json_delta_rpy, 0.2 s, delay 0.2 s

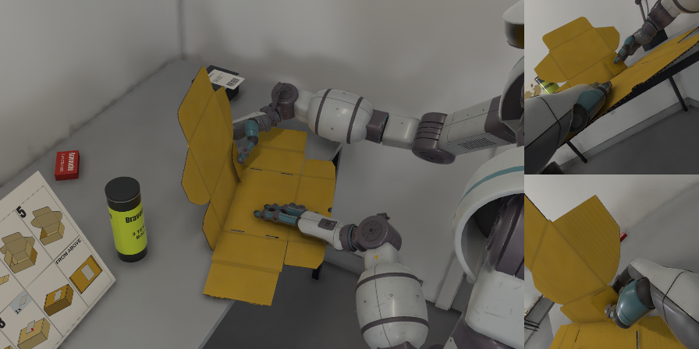R 759 -194 854, -38 89 -25, 92 34 -17, 2, tips 22 47 151, 30 70 152, 5 67 153. L 516 -94 736, 42 -1 -91, -90 -4 -42, 34, tips 67 -129 92, 38 -177 119, 6 -190 125. Base. Camera 172 840 1810, 33 -68 -65, -88 -47 4

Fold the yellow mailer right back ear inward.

{"right": {"position": {"x": 0.4, "y": -3.0, "z": -0.1}, "rotation": {"roll": 0.0, "pitch": -0.1, "yaw": -2.2}, "grip": 0.00, "thumb": {"thumb_x": 0.1, "thumb_y": -3.3, "thumb_z": 1.2}, "index": {"index_x": -0.6, "index_y": 1.9, "index_z": 1.3}}, "left": {"position": {"x": 4.4, "y": 4.6, "z": 3.9}, "rotation": {"roll": 0.1, "pitch": 0.1, "yaw": -1.9}, "grip": 0.13, "middle": {"middle_x": -0.6, "middle_y": 1.2, "middle_z": 0.7}}}
